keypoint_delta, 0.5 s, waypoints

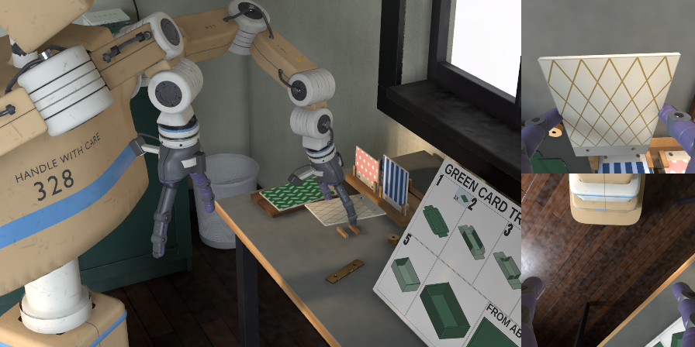R -132 702 1167, 0 100 0, 47 0 88, 126, tips 0 -74 146, 0 74 147. L 155 955 1648, 28 95 13, -41 0 91, 94, tips 0 58 146, 0 -52 146. Base. Camera 1015, -1 46 89, 100 2 0

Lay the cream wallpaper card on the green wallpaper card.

R499500501501500500501500500 L397474638457509470459510504t500477500i500532497 B500500500
